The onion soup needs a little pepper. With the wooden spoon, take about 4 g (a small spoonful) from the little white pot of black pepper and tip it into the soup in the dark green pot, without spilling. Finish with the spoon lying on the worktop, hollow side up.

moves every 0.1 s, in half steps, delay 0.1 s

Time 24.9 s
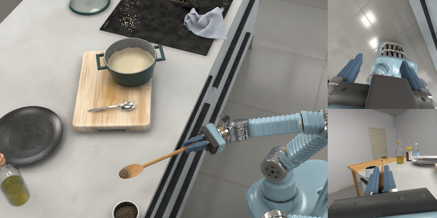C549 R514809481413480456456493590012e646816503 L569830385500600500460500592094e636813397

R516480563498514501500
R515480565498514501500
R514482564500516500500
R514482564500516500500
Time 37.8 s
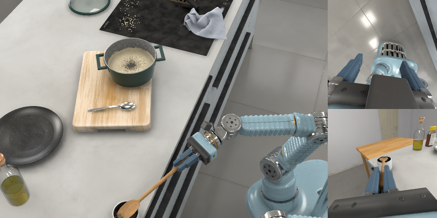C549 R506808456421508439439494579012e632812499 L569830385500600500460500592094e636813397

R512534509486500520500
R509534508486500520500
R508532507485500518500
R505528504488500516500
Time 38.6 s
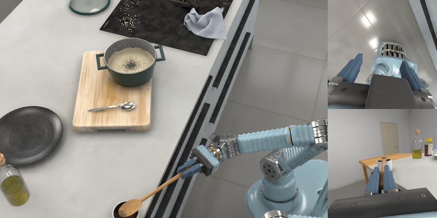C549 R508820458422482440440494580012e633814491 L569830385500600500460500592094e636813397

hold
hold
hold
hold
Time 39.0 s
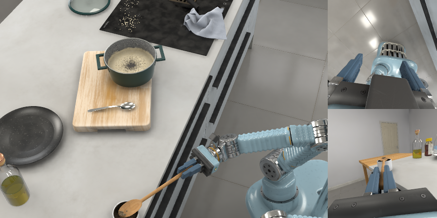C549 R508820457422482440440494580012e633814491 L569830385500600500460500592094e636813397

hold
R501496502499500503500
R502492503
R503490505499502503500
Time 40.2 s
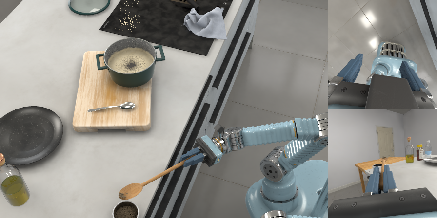C549 R512813469418479447447493585012e640814498 L569830385500600500460500592094e636813397

R516478560498514501500
R516478563499514503500
R515478565501516502500
R515480565500516500500
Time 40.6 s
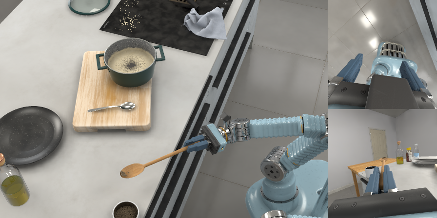C549 R515810481413478456456493590012e646816499 L569830385500600500460500592094e636813397

R517480564498516501500
R514480564498514501500
R513480562500514500500
R511482563500516500500
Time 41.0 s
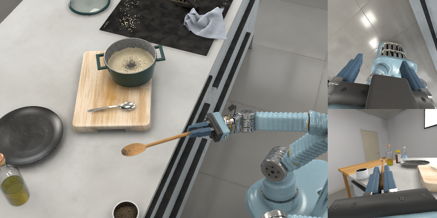C549 R517806494409478465466493594012e650818502 L569830385500600500460500592094e636813397

R511484563498516501500
R511484563498516501500
R511484563500514500500
R510486561500514500500
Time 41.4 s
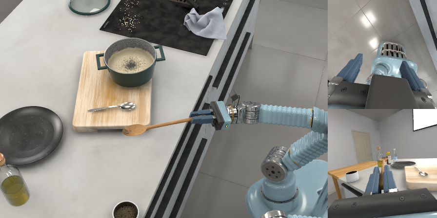C549 R519803507405478476476494597012e653819503 L569830385500600500460500592094e636813397

R508486562501516502500
R508488562501516502500
R507488563500516500500
R507490563498516501500
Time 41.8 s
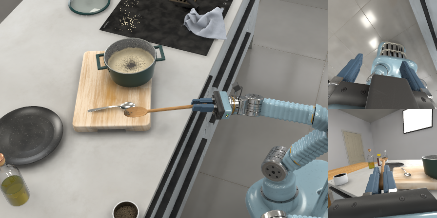C549 R521801520403478486487493599012e653819504 L568831385500600500460500592094e636813397

R506492561498516501500
R504492562498514501500
R502492563500514500500
R502494563501516502500
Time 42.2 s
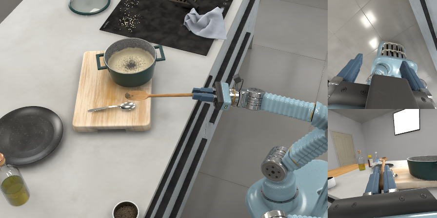C549 R521800533402478496498494600012e652818504 L568831385500600500460500592094e636813397

R503494561501516502500
R500494560500516500500
R499496563498516501500e475490493
R499496563498514501500e472488491
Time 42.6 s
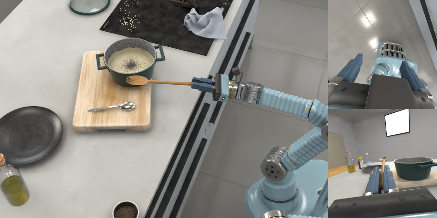C549 R521799546403478507509493599012e648817503 L569830385500600500460500592094e636813397

R499498563500514500500e471488494
R499496563500516500500e471488498
R498496561499516503500
R496498558501514502500
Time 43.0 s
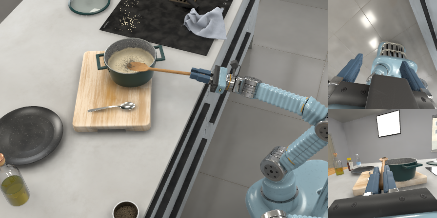C549 R520799559404478518520494598012e641814503 L568830385500600500460500592094e636813397

R496498553500512500500
R497496543500512500500
R499496535500510500500
R500496523
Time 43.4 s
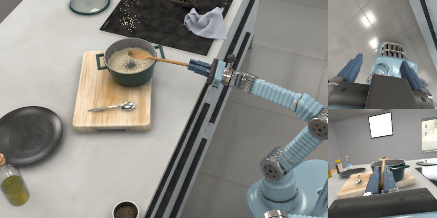C549 R519800569406478526528493596012e636812504 L569830385500600500460500592094e636813397

R500496516498504501500
hold
R501498502
R503498501501500502500
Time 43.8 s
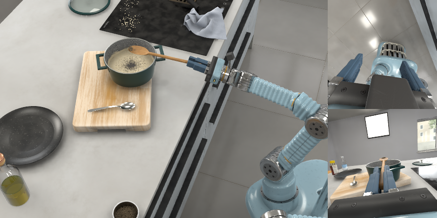C549 R519799571407479529530494595012e635812504 L568830385500600500460500592094e636813397

hold
hold
R503492501504498495500
R503488501510498490500
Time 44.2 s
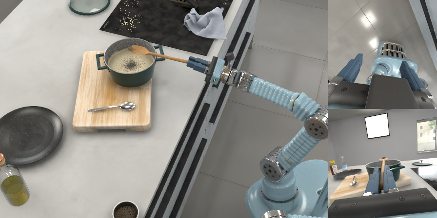C549 R519800572407478528530494595012e635812504 L568830385500600500460500592094e636813397

R501484502515498482500
R500480500521498476500e520504535
R499476503531498473500e504500523
R499474503539498471500
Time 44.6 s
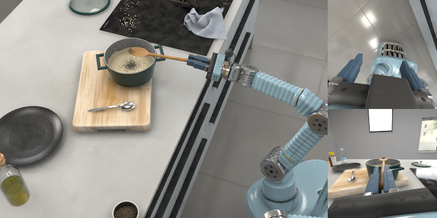C549 R518797571404489524526477594012e639812510 L569830385500600500460500592094e636813397

R499482503546496471500
R500488500549492476500
R501492502551490480500
R501492502551490480500
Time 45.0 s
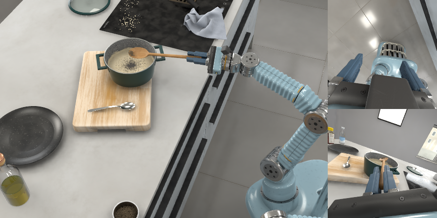C549 R518794572402501519515444581012e634811510 L568830385500600500460500592094e636813397

R500492500552490479500
R500492500552488479500
R502492499551488480500
R502492499552490482500
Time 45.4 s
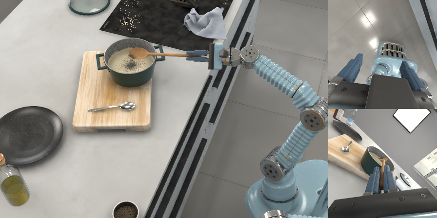C549 R517793572401510513499416555012e631810513 L568830385500600500460500592094e636813397

R498494497552490482500
R498494497551488480500
R501494497546490483500
R501494497539492487500
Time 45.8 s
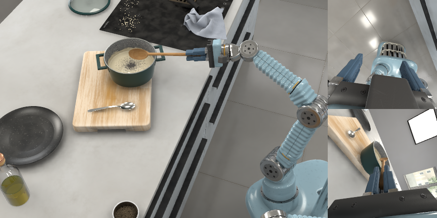C549 R517792571403520511482404520012e629810515 L568830385500600500460500592094e636813397

R501494497529494490500
R502496499518496492500
R502496499510498497500
hold
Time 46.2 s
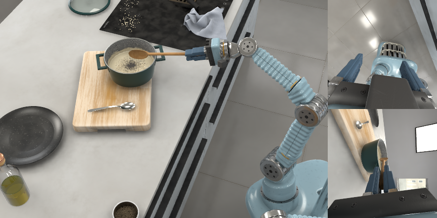C549 R517792571404525511475403501012e628809516 L568830385500600500460500592094e636813397

hold
hold
R504496502493502504500
R505494501484504512500
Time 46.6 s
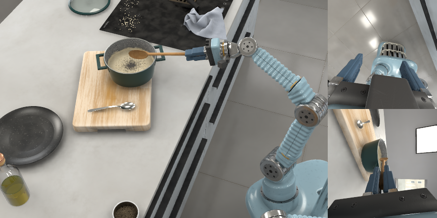C549 R517792571404525511475403501012e628809516 L568830385500600500460500592094e636813397

R507492500473506521500e517502493
R508490498460508528500
R504492486451510531500
R495494468444510535500
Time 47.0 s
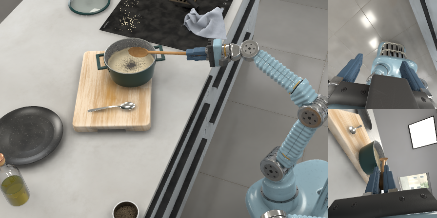C549 R517791571401512512491403524012e633810514 L568830385500600500460500592094e636813397

R485494442440510532500
R477496421439510531500
R469498402439508526500
R464500394438506524500
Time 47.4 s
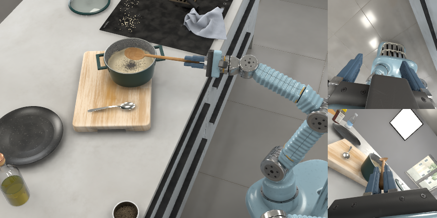C549 R513791557402496518515423563012e639812509 L568830385500600500460500592094e636813397

R461504389440506523500
R462508390443506521500
R465514391445506520500
R465516391449504520500
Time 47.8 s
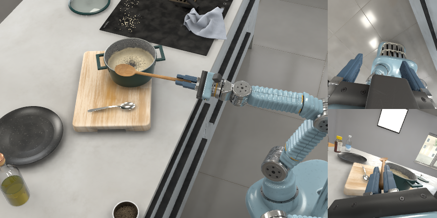C549 R505793534404490526528460587012e639812516 L569830386500600500460500592094e636813397

R464526394453504518500e447486508
R462532395457504518500e433484497
R463536397464504514500e422484497
R463536397474502511500e411486498
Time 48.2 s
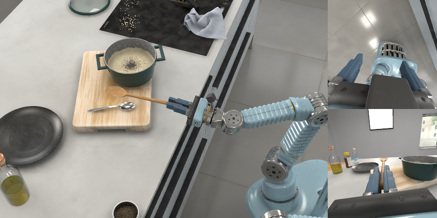C549 R497799511407488534534495594012e626809517 L568830385500600500460500592094e636813397

R464538394483502507500e407492487
R465538396490500506500e419498457
R467540403495500503500e448504422
R471546410
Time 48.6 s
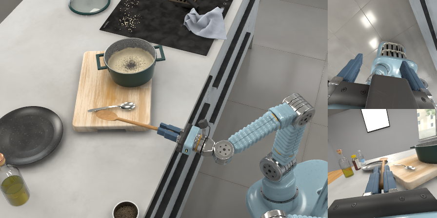C549 R489808490408487537537508593012e610808508 L568830385500600500460500592094e636813397

R478558430
R485566453502498499500
R493568476
R499564491
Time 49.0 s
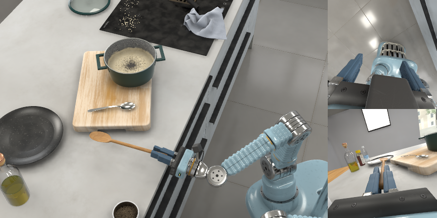C549 R484820478408487538537508593012e607811492 L569830385500600500460500592094e636813397

R502554499
R501544502
R501528502
R501516502
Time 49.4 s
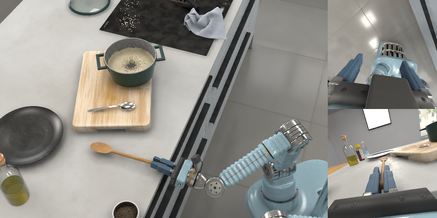C549 R484832477408487537536508593012e606812488 L569830385500600500460500592094e636813397

R501508502
R501504502
hold
hold
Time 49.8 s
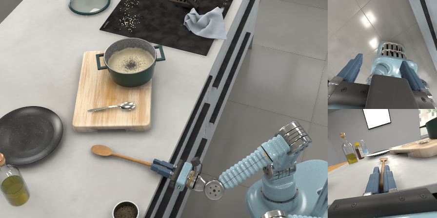C549 R484834477408488537536507593012e606813487 L569830385500600500460500592094e636813397

R501496502500502500500
hold
hold
R503496501500500500514
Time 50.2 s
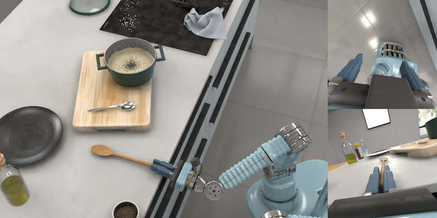C549 R484834477408488538537507592012e606813486 L569830385500600500460500592094e636813397

R503496501500500500510
hold
hold
R502498503500500500505
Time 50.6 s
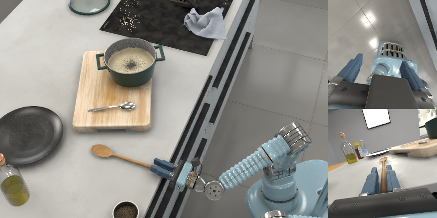C549 R484834477408488538537507592022e606813486 L569830385500600500460500592094e636813397

R507496500
R512492497500500500511
R523488491e511494515
R532482488498500501512
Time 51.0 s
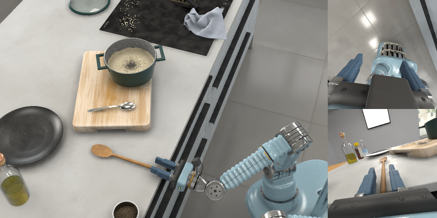C549 R486833476408488538537507592038e608812488 L569830385500600500460500592094e636813397

R545472486
R553462483500500500510
R558454480
R558448480500500500507
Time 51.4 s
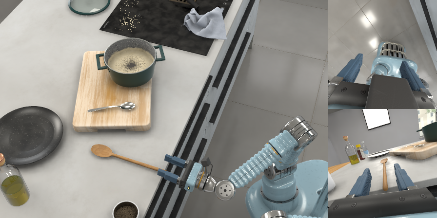C549 R496827472408488538537507593060e614810494 L569830385500600500460500592094e636813397

R553450481
R547456485
R533468490
R521478492
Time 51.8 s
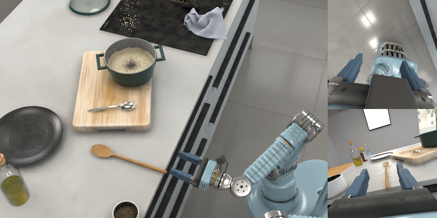C549 R506818468408488537537507593068e620810499 L569830385500600500460500592094e636813397

R511486498
R504492500500500500505
hold
R501498502500500500497
